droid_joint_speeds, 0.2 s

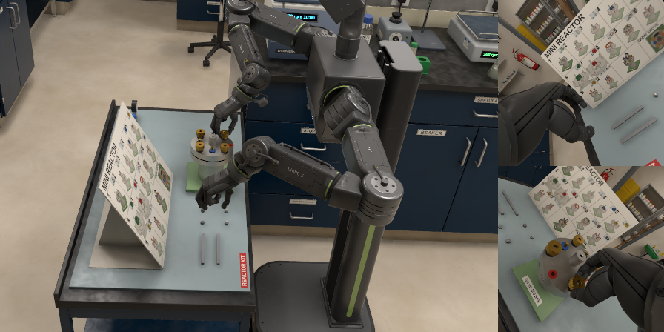R joints 104 32 -115 140 45 -72 99, 377 -35 167, 0 0 -100, 93 36 0, 18, tips 10 23 104, 17 53 105, 6 54 103, -8 36 47, -18 35 43. L joints 124 101 -122 132 65 -65 37, 408 371 207, 0 0 -100, -100 0 0, 33, tips 12 -17 104, 20 -62 106, 5 -62 105, -8 -34 55, -18 -33 50. Torso joints 731. Base. Camera 452 1534 1146, -8 -82 -57, -100 4 8

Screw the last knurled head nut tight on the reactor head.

[0.24, -0.32, -0.18, -0.06, 0.24, -0.21, 0.79, 0.97, 0.000, 0.000, 0.000, 0.000, 0.006, 0.003, 0.000, 0.000, 0.000, 0.000, 0.000, 0.000, 0.000, 0.000, 0.000, 0.00, 0.00, 0.00, 0.00, -0.01, 0.00, 0.01, 0.60, 0.000, 0.000, 0.000, 0.000, 0.000, 0.000, 0.000, 0.000, 0.000, 0.000, 0.000, 0.000, 0.000, 0.000, 0.000, 0.001, 0.000, 0.000, 0.00]
